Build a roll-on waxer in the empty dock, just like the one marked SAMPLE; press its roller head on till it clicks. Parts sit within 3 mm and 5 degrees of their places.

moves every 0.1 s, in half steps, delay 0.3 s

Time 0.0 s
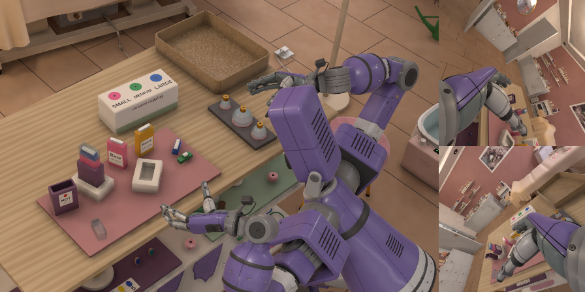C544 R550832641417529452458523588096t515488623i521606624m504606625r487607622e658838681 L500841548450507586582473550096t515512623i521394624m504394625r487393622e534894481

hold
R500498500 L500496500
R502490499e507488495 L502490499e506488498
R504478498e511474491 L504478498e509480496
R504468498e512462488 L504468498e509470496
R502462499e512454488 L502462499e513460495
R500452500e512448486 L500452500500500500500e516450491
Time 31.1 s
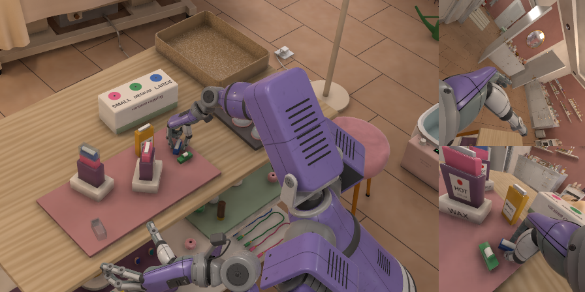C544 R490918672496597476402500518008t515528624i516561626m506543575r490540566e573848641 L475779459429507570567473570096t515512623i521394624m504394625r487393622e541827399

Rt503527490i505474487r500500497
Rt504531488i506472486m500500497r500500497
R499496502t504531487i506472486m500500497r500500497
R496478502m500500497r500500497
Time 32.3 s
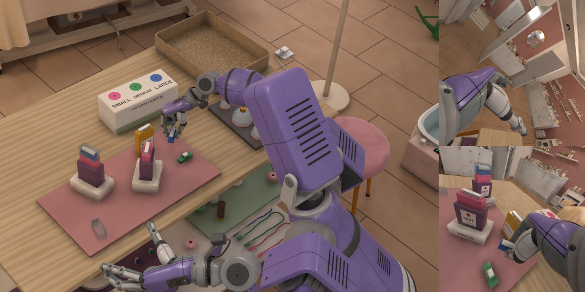C544 R483893661497597477401500514006t515530624i516558625m507544565r490542557e577838644 L475779459429507570567473570096t515512623i521394624m504394625r487393622e541827399

R457424424497492500500m500501499r500501499
R452442417500492500500e464494496
R454472424500494500500
R466498445
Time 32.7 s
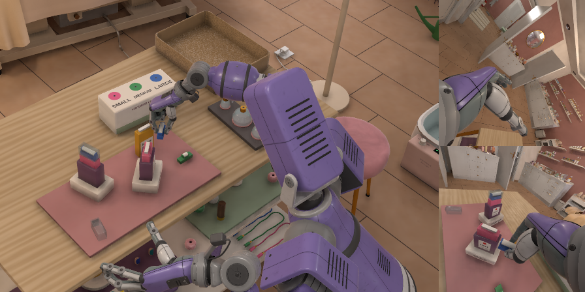C544 R475878648498597476400500509006t515530624i516558625m507544564r490543556e573835644 L475779459429507570567473570096t515512623i521394624m504394625r487393622e541827399

R483518470
R493518489
R498510496
R498504499
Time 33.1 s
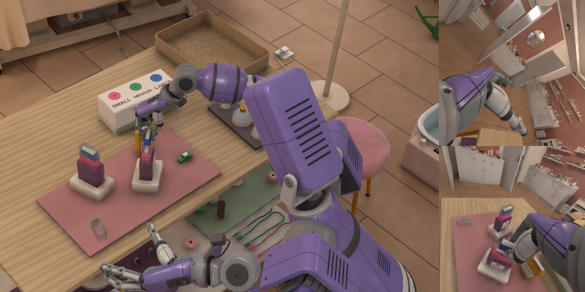C544 R469876636498597476400500507006t515530624i516558625m507545563r490543555e567836643 L475779459429507570567473570096t515512623i521394624m504394625r487393622e541827399

hold
hold
hold
R503510500
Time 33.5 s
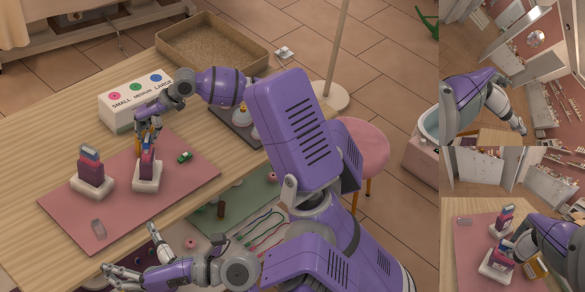C544 R468878636498597476400500507006t515530624i516558625m507545563r490543555e567837643 L475779459429507570567473570096t515512623i521394624m504394625r487393622e541827399

R503520500
R501524498500502500500
R500520500
R500518500
R500518500
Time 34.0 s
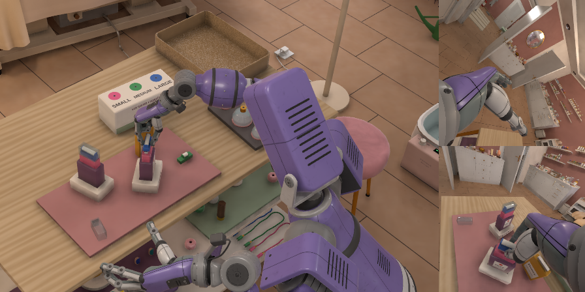C544 R468881636498597476400500507006t515530624i516558625m507545563r490543555e568837643 L475779459429507570567473570096t515512623i521394624m504394625r487393622e541827399

R500522500500500500500
R502526501
R502526501
R502524501
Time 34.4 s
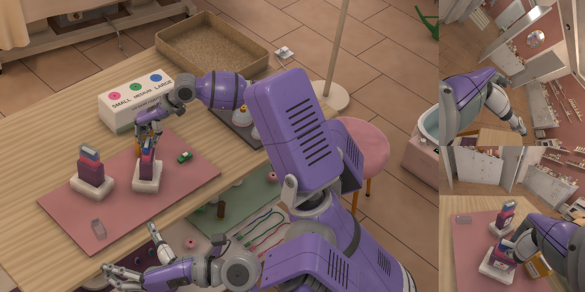C544 R468883635497597476400499508006t516531624i516558625m507545563r490543555e568838643 L476778459429507570567473570096t515512623i521394624m504394625r487393622e541827399

R501522498
hold
hold
R502508501
R503496500
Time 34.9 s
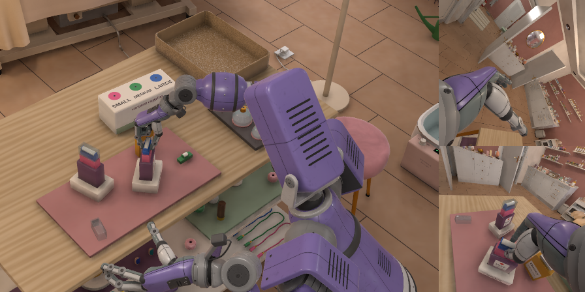C544 R468884636496597476400498508006t516530624i516558625m507545563r490543555e568838643 L476779459429507570567473570096t515512623i521394624m504394625r487393622e541827399

R500490500
R500488500
R500488500
hold
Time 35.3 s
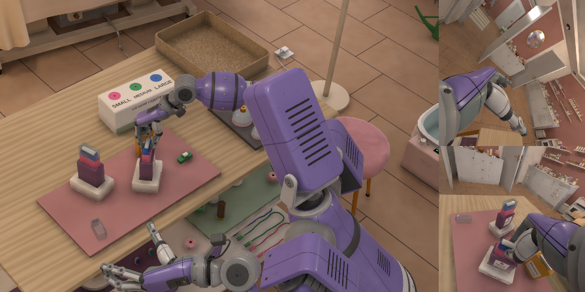C544 R468883636498597476400500508006t516530624i516558625m507545563r490543555e568838643 L475779459429507570567473570096t515512623i521394624m504394625r487393622e541827399

hold
R500498500
hold
hold
hold
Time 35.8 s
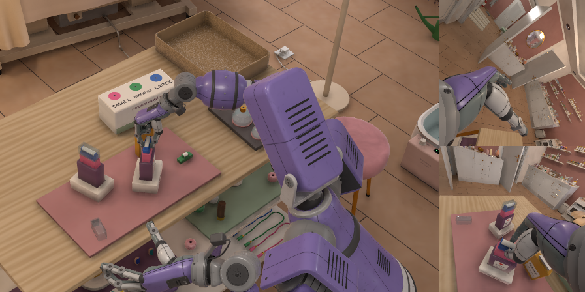C544 R468882636498597476400499508006t516530624i516558625m507545563r490543555e568838643 L475778459429507570567473570096t515512623i521394624m504394625r487393622e541827399

R500508500
R500514500t502522492i504477490
Rt500508498i501492497
R500500500t500499500i499500500
Rt500499500i498501500
R500492500t500499500i499501500
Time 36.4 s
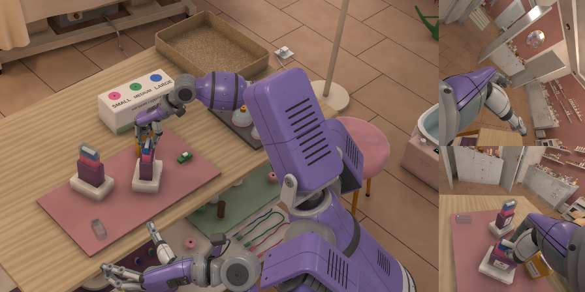C544 R468883636497597476400499508007t516530624i517559626m507545563r490543555e568838643 L475779459429507570567473570096t515512623i521394624m504394625r487393622e541827399

R500474500t501498500i500502500
R498454496503498500500i500502499
R485448471511492499500t500493500i500509500m500500502r500498504
R470454440521486500500t499498500i499504500m500499507r500497506
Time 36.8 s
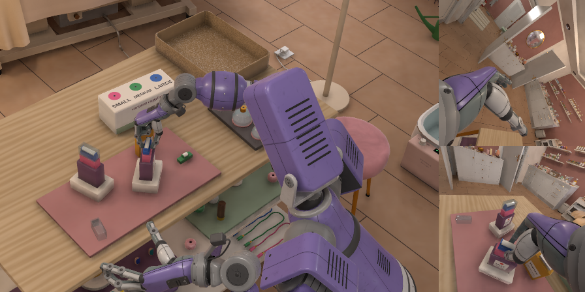C544 R468880636497597476400499508011t516527624i515561626m507545563r490543555e568838643 L475779459429507570567473570096t515512623i521394624m504394625r487393622e541827399

R456482410531480500500t499494500i499508500m500500505r500498508
R451516397537474500500t500491500i500510500m500500503e433512474
R450540392540472503500t500490500i500512500m499498504r500500504
R449550393543472505500t500494500m499499505
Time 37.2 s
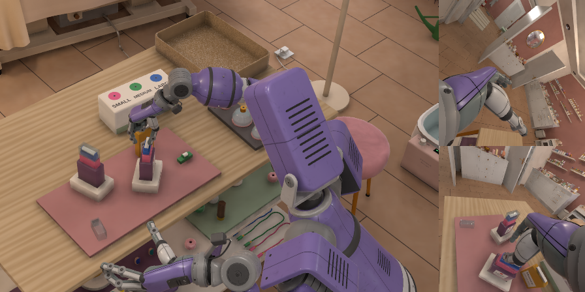C544 R463873626499599489400499499018t515523624i515568626m507544568r490540561e561837641 L475778459429507570567473570096t515512623i521394624m504394625r487393622e541827399

R454560397542472507500m500500505
R454562397542470509500r500500501
R455562401539472513500
R457562403538472514500
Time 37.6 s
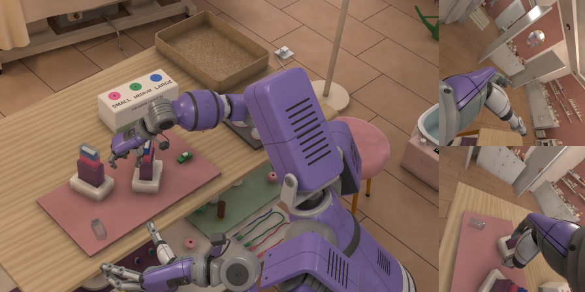C544 R451884602495597522403500476033t515514624i515580626m506543574r490540565e546843633 L475779459429507570566473570096t515512623i521394624m504394625r487393622e541827399

R460564408537474516500e448534440
R465562415532476514500
R474548441522482511500
R488536468513490506500
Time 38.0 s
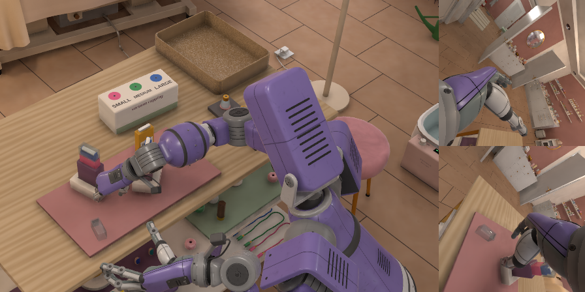C544 R443895586481589542408500460033t515514624i515580626m507543574r490540566e534850621 L475779459429507570566473570096t515512623i521394624m504394625r487393622e541827399

R493522489506496505500
R498512496
hold
hold
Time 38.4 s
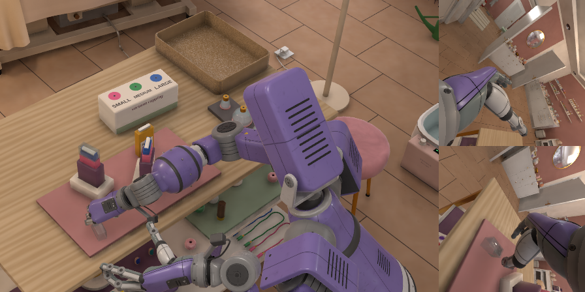C544 R439903577472582551412500452033t515514624i515580626m507543574r490540566e530855614 L475778459429507570567473570096t515512623i521394624m504394625r487393622e541827399

R500500500
hold
R500502500
R498516506
R495532509t500503500i500497500
R494546510501498498500t500505500i501495500m500500499
R496552507t500502500i500498500m499500500
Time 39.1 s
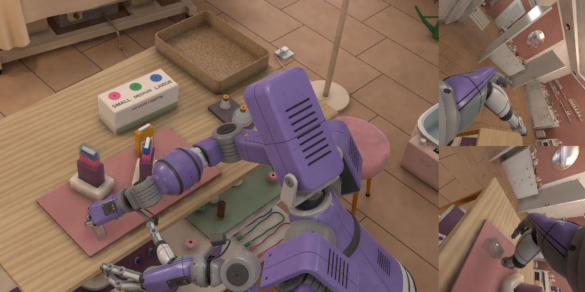C544 R439904578472582550412500452033t515514624i515580626m507543574r490540566e530856614 L475779459429507570567473570096t515512623i521394624m504394625r487393622e541827399

R499546504t500504500i500494500
R500534503t500504500i500494500
R500518500i500494500
Rt500504500i500494500
